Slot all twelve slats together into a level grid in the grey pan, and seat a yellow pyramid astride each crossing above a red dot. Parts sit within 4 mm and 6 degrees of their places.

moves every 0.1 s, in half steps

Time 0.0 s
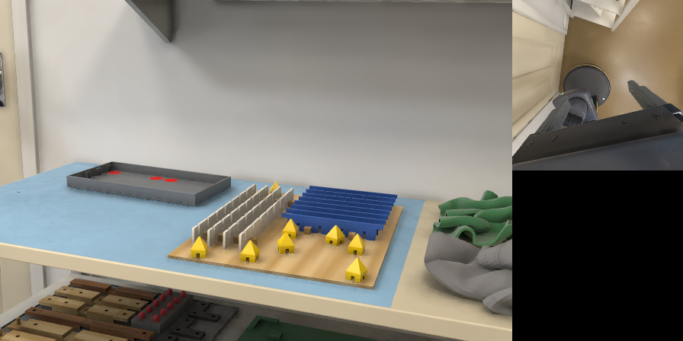C514 R271529579500600500521500402110e201494620

hold
B500498501
B500494503
B499487505
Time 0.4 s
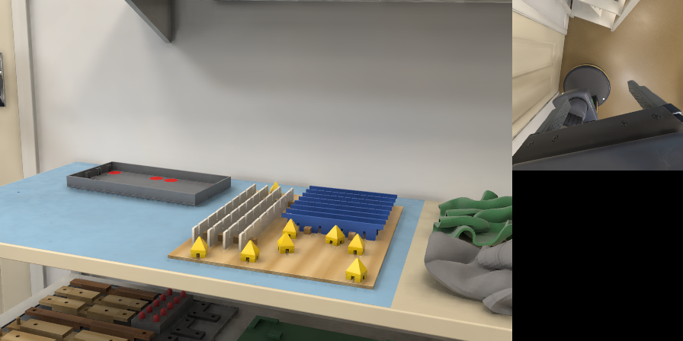C514 R272529578500600500522500402110e201494619

B499480508
B499474511
B499468514
B498463517
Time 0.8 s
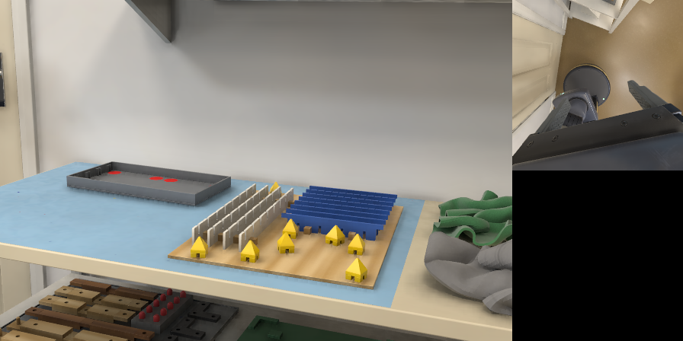C514 R275529569500600500525500403110e203494609

B498458519
B499452521
B499447523
B498443525
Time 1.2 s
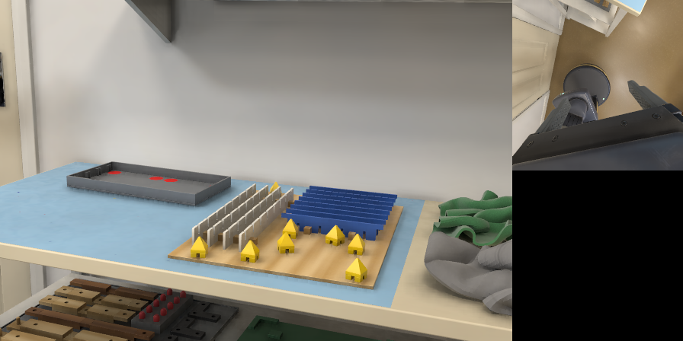C514 R283529554500600500532500405110e208494590

B498439527
B498436528
B498433529
B498431530
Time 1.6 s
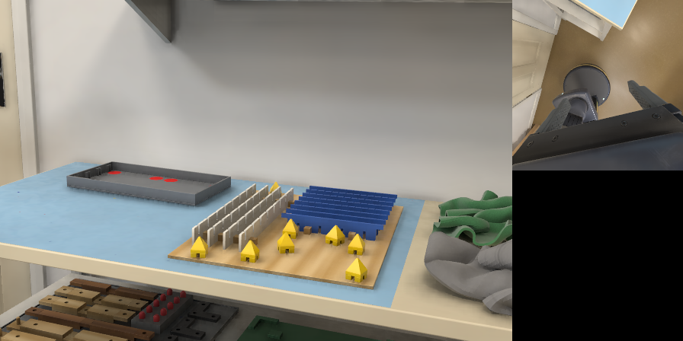C514 R292529538500600500539500408110e216494565

B499429531
B499428532
B498429531
B498429531
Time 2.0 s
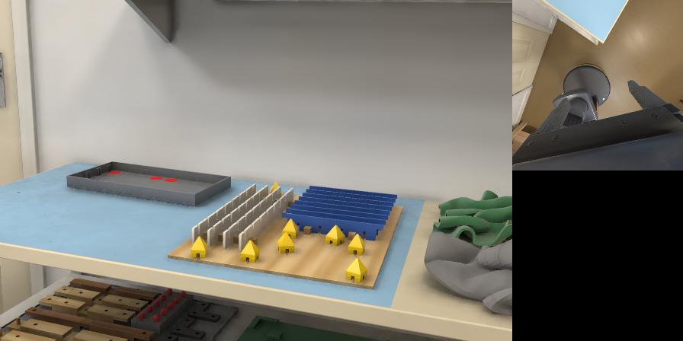C514 R308529516500600500549500413110e228494537

B498429531
B499430531
B499433530
B498435529
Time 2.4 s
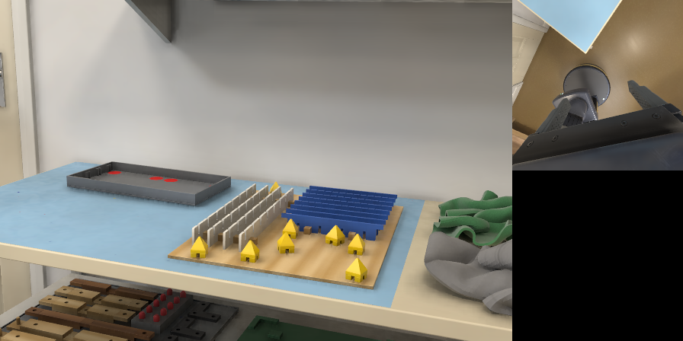C514 R324529498500600500557500418110e242494512

B498438527
B498442525
B498445524
B498450522
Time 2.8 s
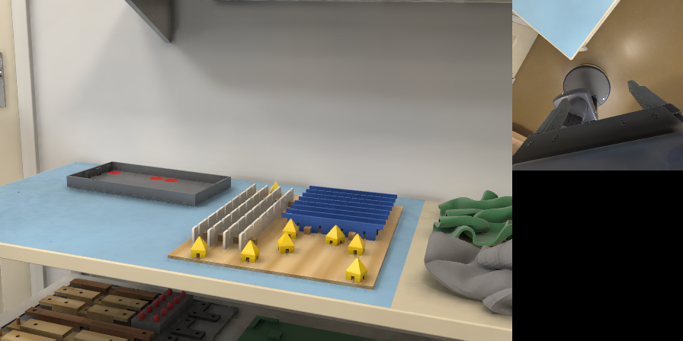C514 R338529485500600500563500422110e255494492

B499455520
B499461517
B499466515
B499472512
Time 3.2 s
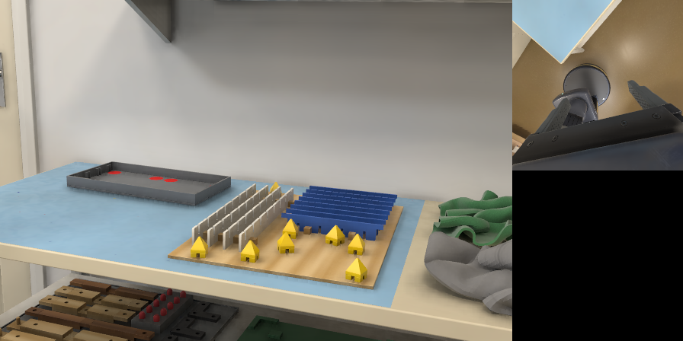C514 R348529477500600500567500426110e266494478

B499478509
B499485507
B499491504
B500496502
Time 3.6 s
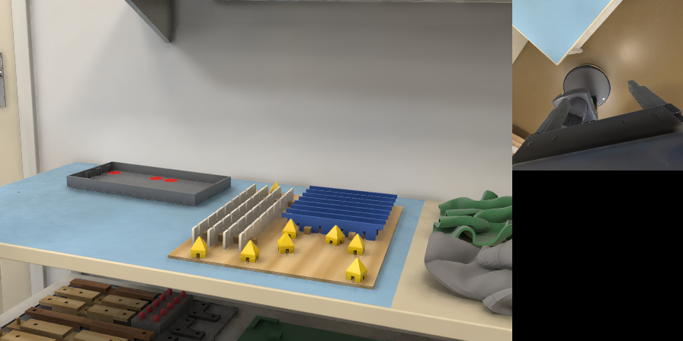C514 R351529474500600500568500427110e270494473

B501496502
B502491504
B503484506
B504478508
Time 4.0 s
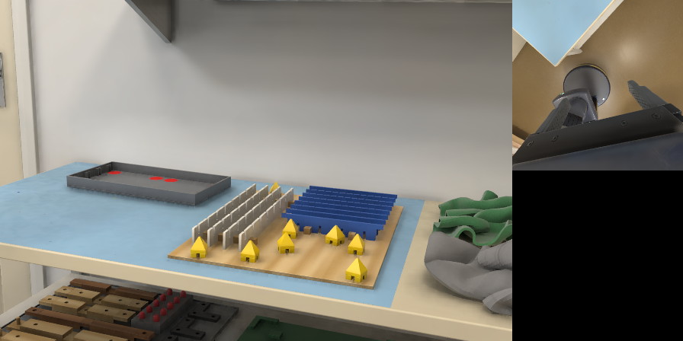C514 R355529472500600500569500428110e273494471

B506473511
B507467513
B508462515
B509457517
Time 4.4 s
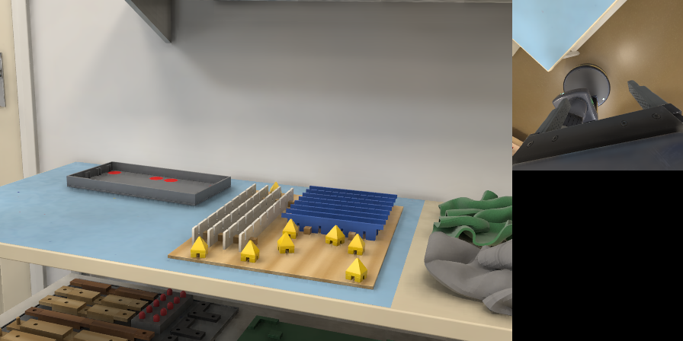C514 R368529468500600500572500431110e285494463

B510453519
B512447521
B513444522
B513441524
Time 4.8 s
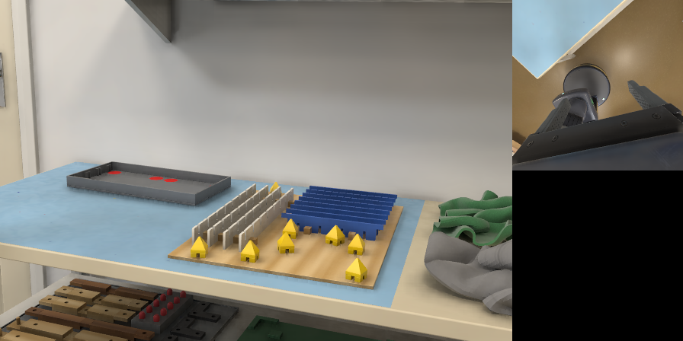C514 R387529462500600500577500436110e304494452

B513438525
B514435526
B515433527
B516431528
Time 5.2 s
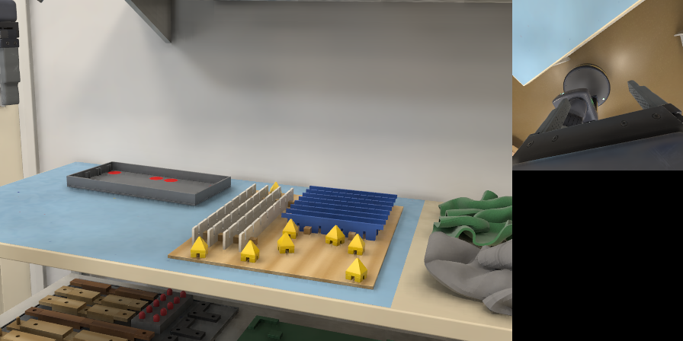C514 R412529456500600500582500442110e329494440

B516430528
B516429528
B516430528
B516430529
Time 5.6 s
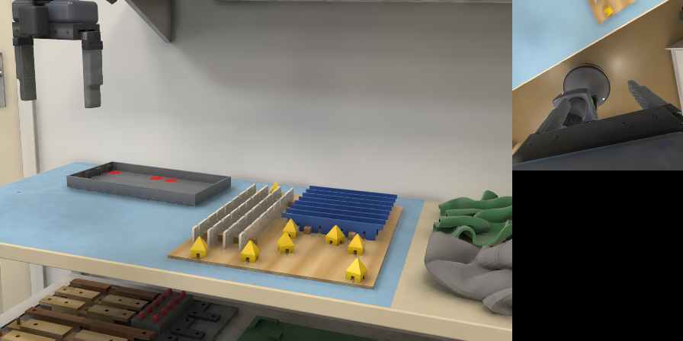C514 R438529453500600500586500450110e357494430

B516431528
B515432527
B514434526
B514437525
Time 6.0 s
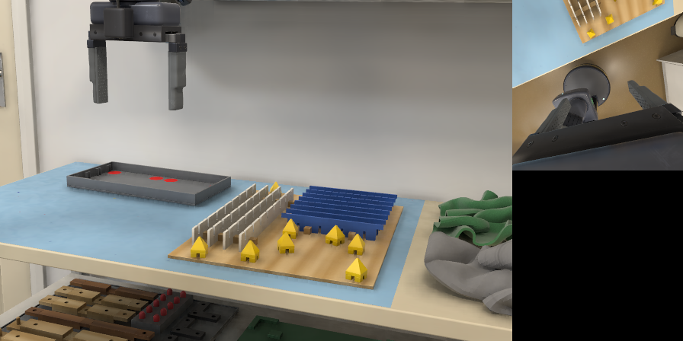C514 R464529451500600500590500457110e386494422

B514440524
B512444523
B511447522
B511451520
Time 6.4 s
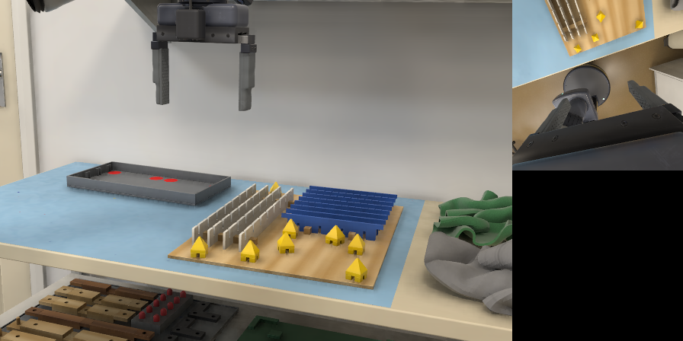C514 R485529452500600500593500463110e410494417

B510456517
B508461515
B507467513
B506472512
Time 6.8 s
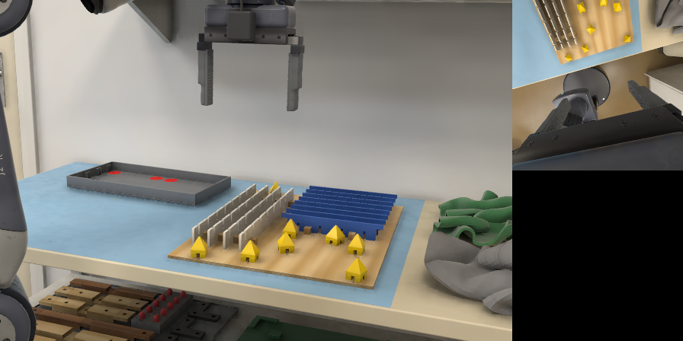C514 R499529453500600500595500468110e427494414

B505477509
B503483506
B502489504
hold
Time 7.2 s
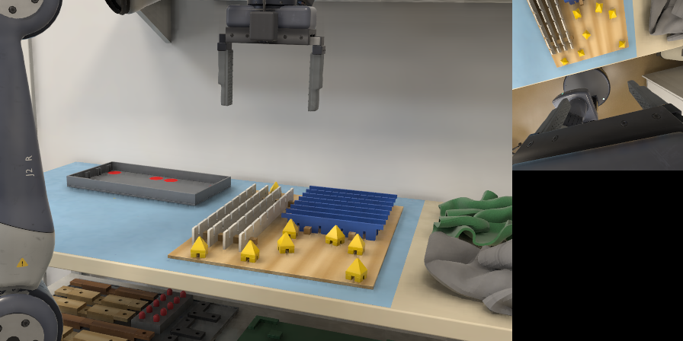C514 R505529454500600500595500469110e434494413

hold
hold
hold
hold
B503499499
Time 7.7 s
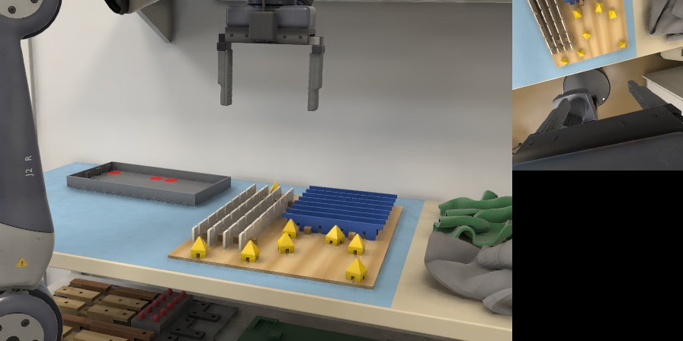C514 R505529454500600500595500469110e434494413

B513495497
B527490494
B538485491
B541484490
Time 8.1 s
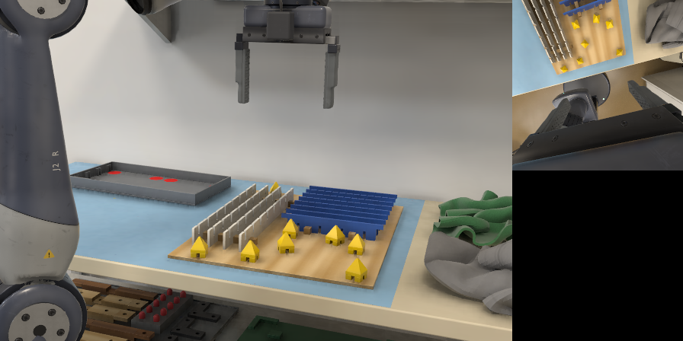C514 R512529461500600500595500467110e442494422

B533487492
B519493495
hold
hold
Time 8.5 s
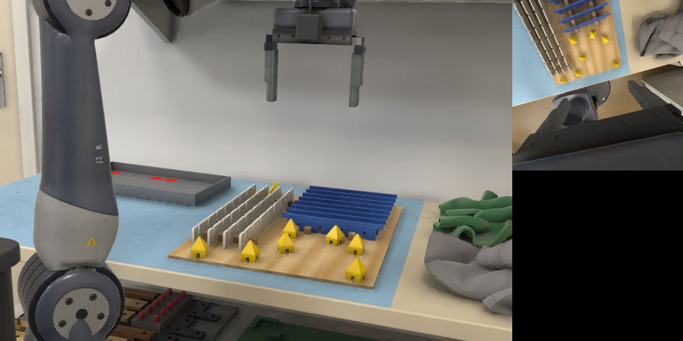C514 R520529467500600500594500466110e449494430

hold
hold
R500500500
hold
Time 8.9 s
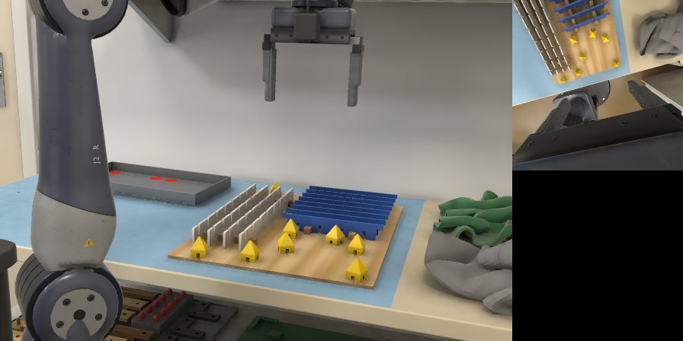C514 R520529467500600500594500466110e448494429

R500502500e496486498
Re494472497
Re491466495
R500500498e492466497
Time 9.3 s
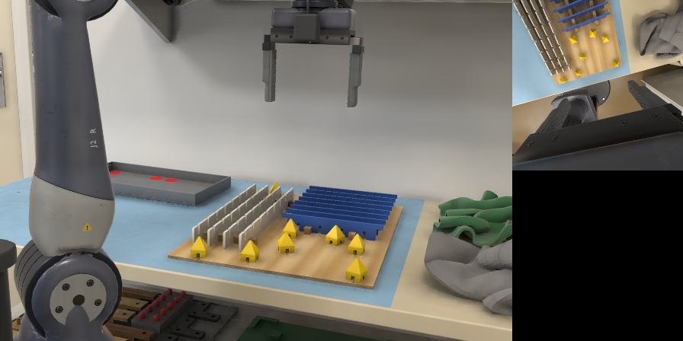C514 R520529467500600500594500466110e447490429

Re494466497
Re494468497
R500498500e496474498
hold
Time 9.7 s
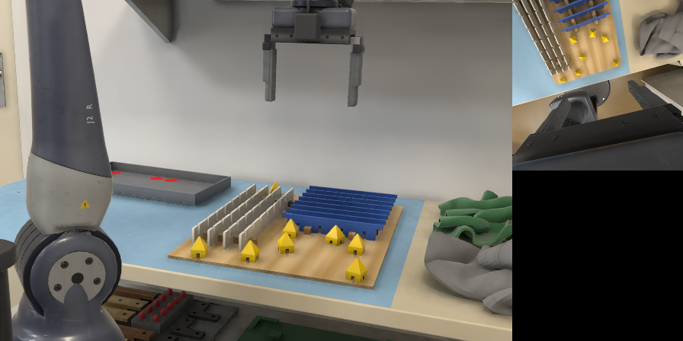C514 R520529467500600500594500466110e446483428

Re498492500
hold
hold
hold
hold
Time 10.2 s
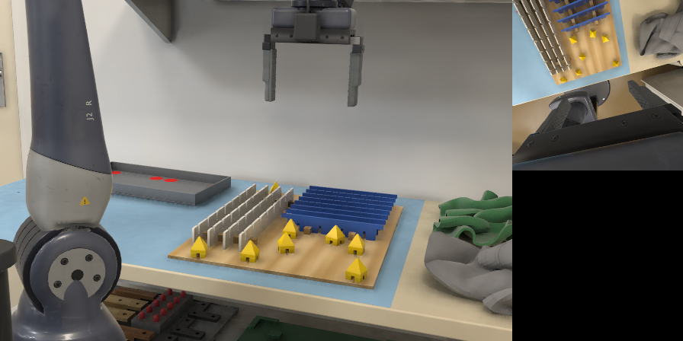C514 R520529467500600500594500466110e446482428

R497504506502500500460
R493508513502500500460
R490516521504500498460
R485522530508500497460
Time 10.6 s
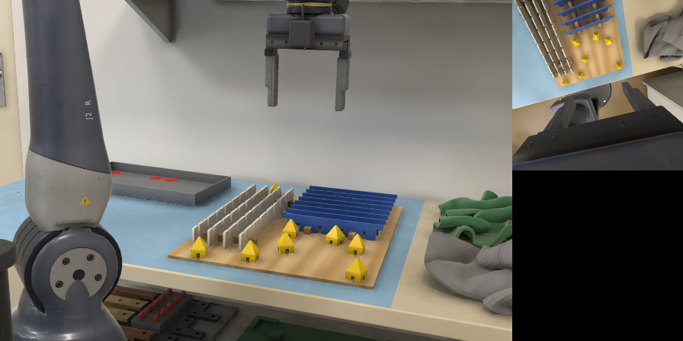C514 R518532471501600503594500466085e445482428

R479530538510500497460
R476536546510500497460
R473542555512500495460
R471542557514500495460
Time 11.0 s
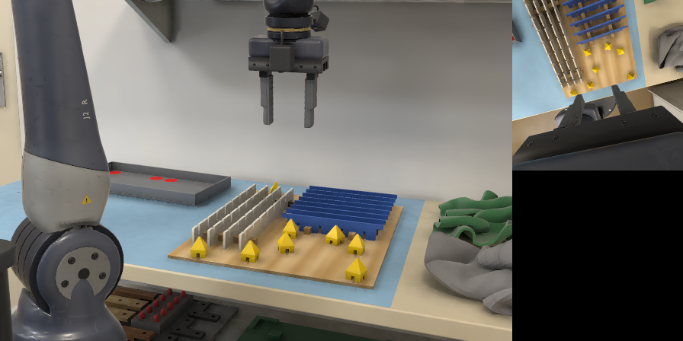C514 R513540482504599510594500466049e442482426

R469540555514500497466
R471540555512500497500
R471540555512500495500
R469542555514500495500
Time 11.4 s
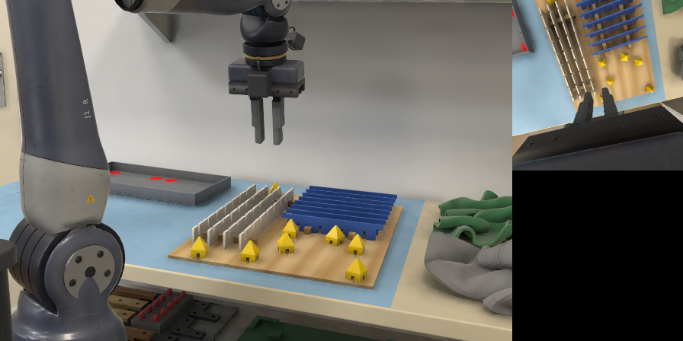C514 R506549494507598519594500466020e441482425

R469542555514500495500
R471540553514500497500
R475536551512498497500
R476532544510498497500
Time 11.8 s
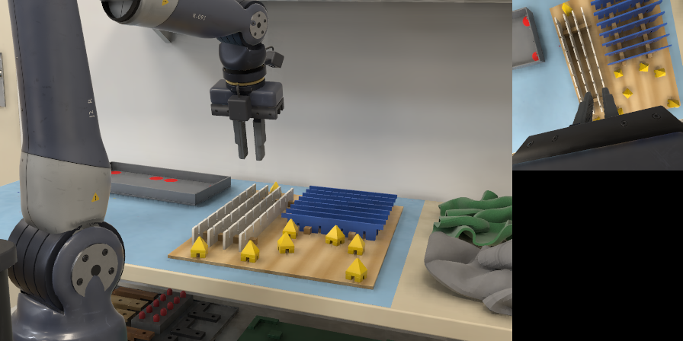C514 R499558505510595528594500466020e442482425

R479526536508500497500
R486518525508500497500
R491512515
R495508509
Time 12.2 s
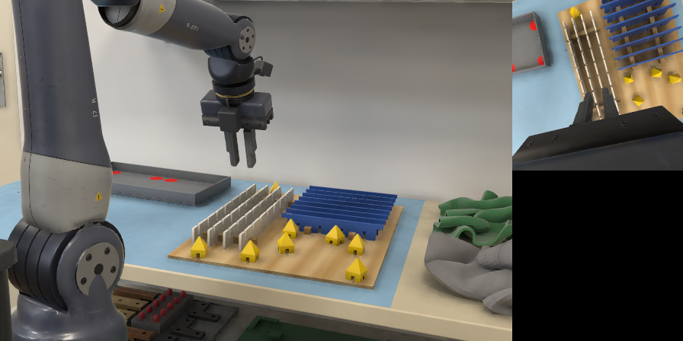C514 R496562511512594532594500466020e442482426

hold
hold
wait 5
R498504504502500500500
R497510510
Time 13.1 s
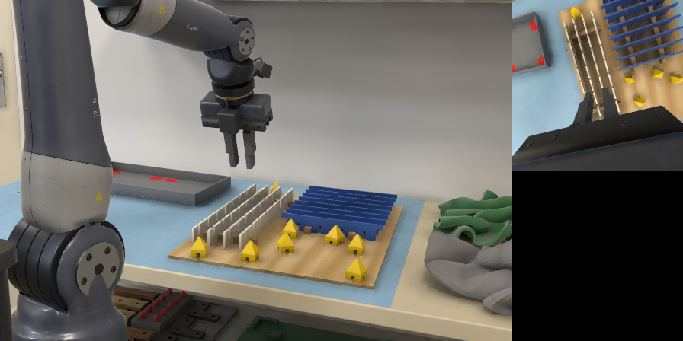C514 R496563511512594532594500466020e443482427

R492518519502500500500
R488524527504500498500
R485532536506500497500
R484538540506500497500
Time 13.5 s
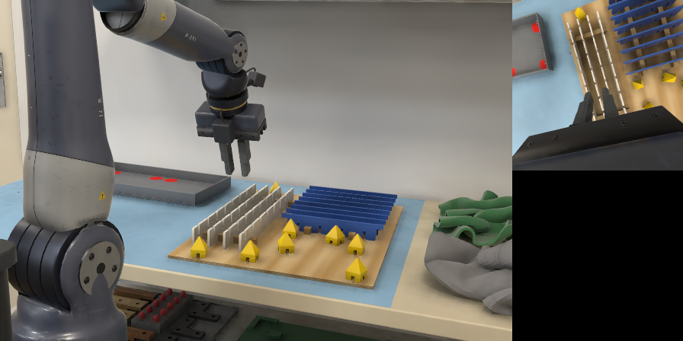C514 R494568517513593535594500466020e445482430

R484540540506500499500
R483536538506500499500
R487528533506500497500
R490520525
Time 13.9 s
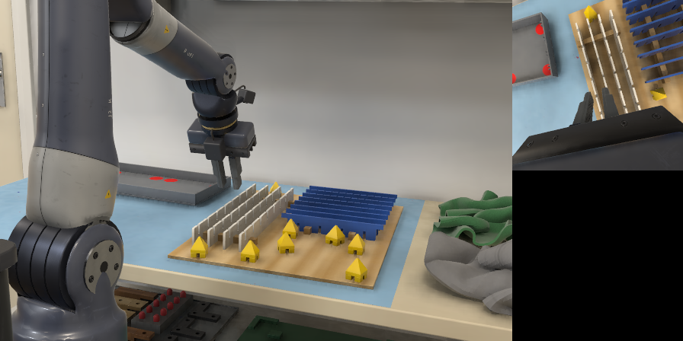C514 R490576525514591538594500466020e448482437

R491514515504500500500
R495508509
R498504502
hold
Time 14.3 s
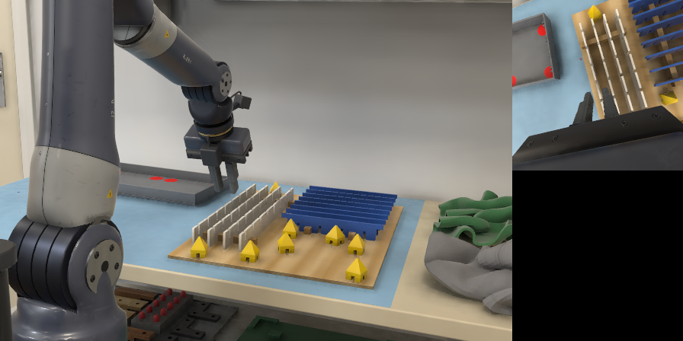C514 R489578528514591540594500466020e448483439

hold
R502508502
R503518506
R505526508
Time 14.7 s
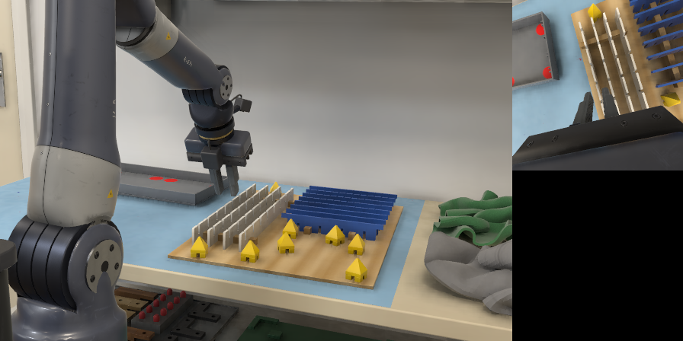C514 R489580529514591540594500466020e449483440

R505530508
R503532506
R500528502
R500522500
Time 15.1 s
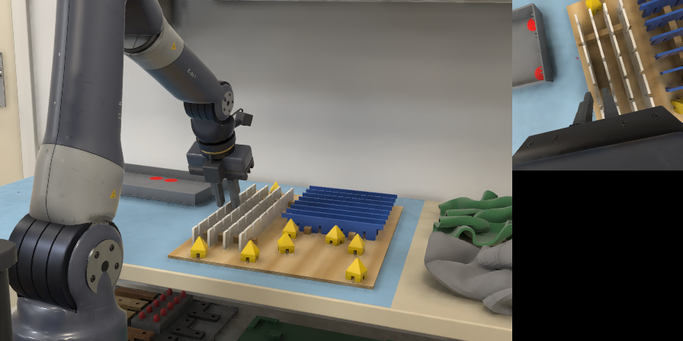C514 R490586530514591540594500466020e452484445

R500516500
R500510500
hold
hold
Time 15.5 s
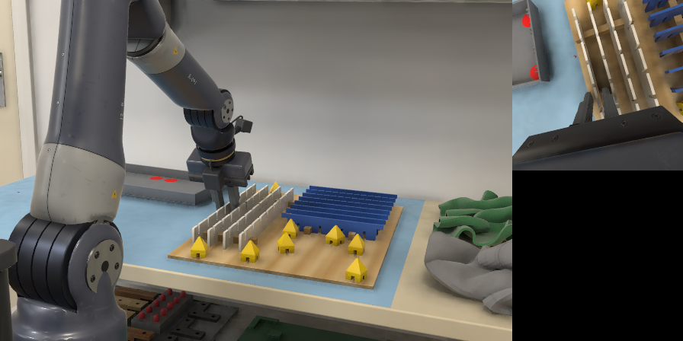C514 R490590530514591540594500466020e452484447

R500498498500500500480
hold
hold
hold
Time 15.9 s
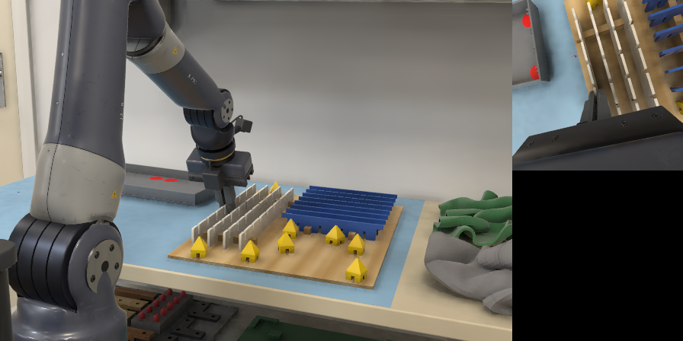C514 R490589530514591540594500466004e452484447

hold
hold
R500494500
R500482500e500482500
R500464498e500464500
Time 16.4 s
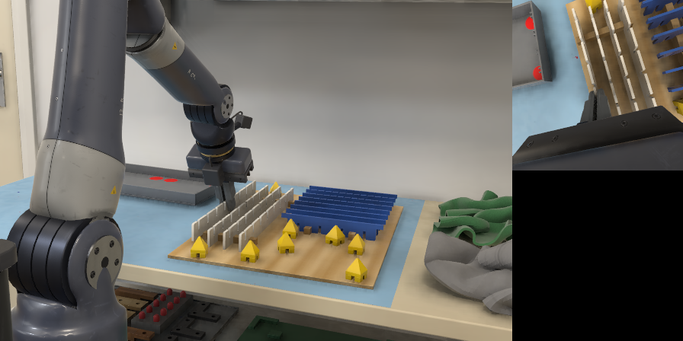C514 R490586530514591540594500466003e452483446

R502454498e500456500
R502454498e500458498
R500458500e500460500
R500472500e503466506
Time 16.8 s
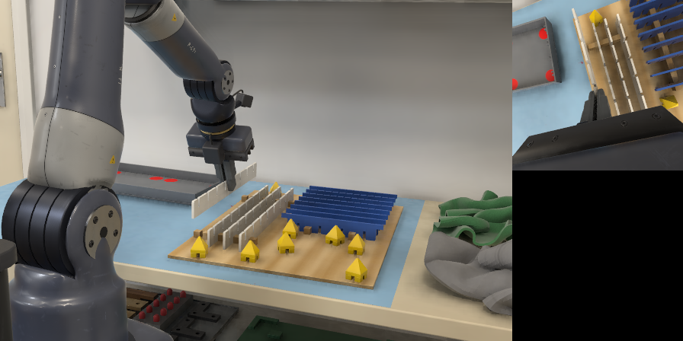C514 R490577530514591540594500466003e452473446

hold
hold
hold
hold
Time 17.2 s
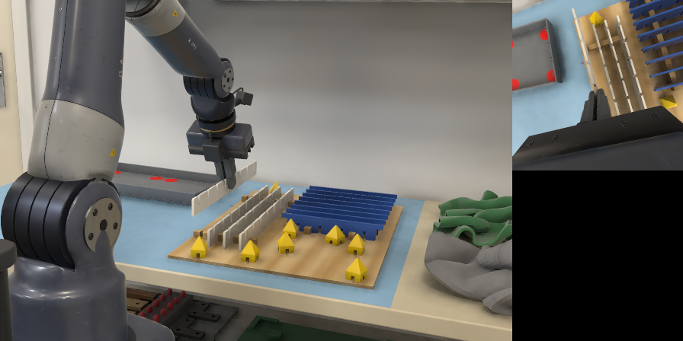C514 R490577530514591540594500466003e452471447

hold
R498498502500498500500
R495498509500494500500
R490498517500490500500
R486498523500486500500
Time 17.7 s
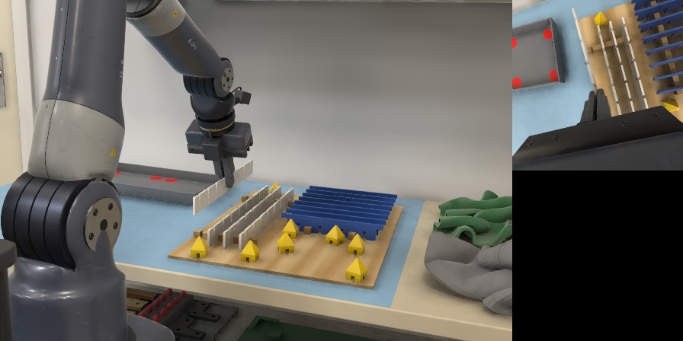C514 R488576532513591540595500470003e452472448

R483500532500480500500
R481500538500476500500
R478500542500474500500
R476498544502472500500
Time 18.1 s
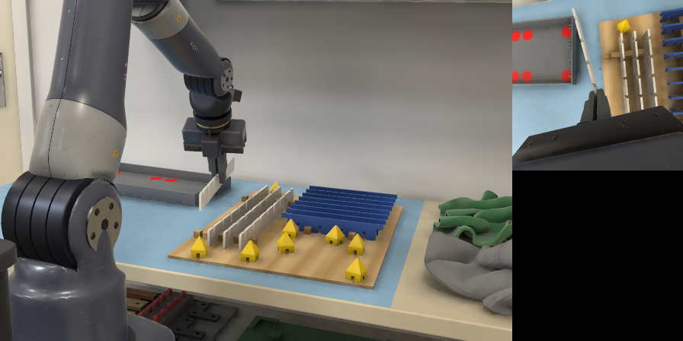C514 R484577540506591541599500487003e454473453

R476498544502472502500
R476498544500472502500
R474498545500474500500
R474498545502474500500
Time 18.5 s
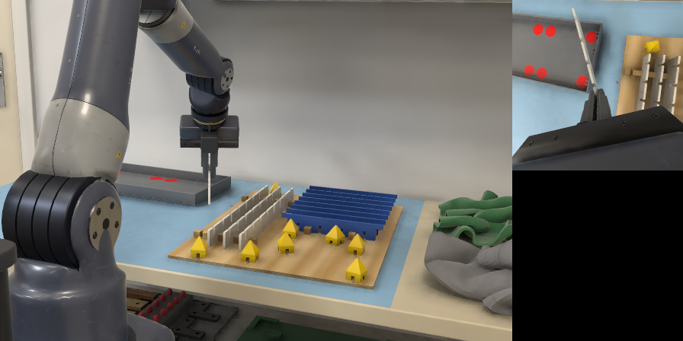C514 R478577551496591542600500508003e455476460

R476500542502472500500
R476500542500472500500
R476498542500474500500
R476498542500472500500
